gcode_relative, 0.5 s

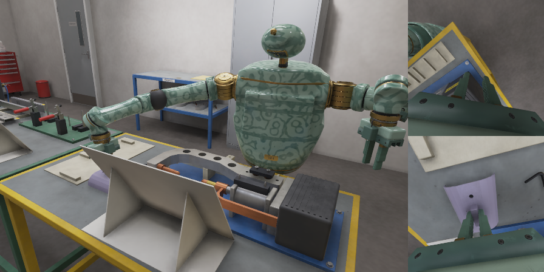R 501 -584 45, 3 18 -98, -98 19 0, 13. L 423 300 205, 0 0 -100, 87 50 0, 30. Base. Camera 1239 52 545, -88 -30 -36, -33 95 2

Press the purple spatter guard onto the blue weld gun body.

T1 G91 G1 X-0.1 Y2.7 Z53.6 A0.0 B0.0 C0.0 S0.2
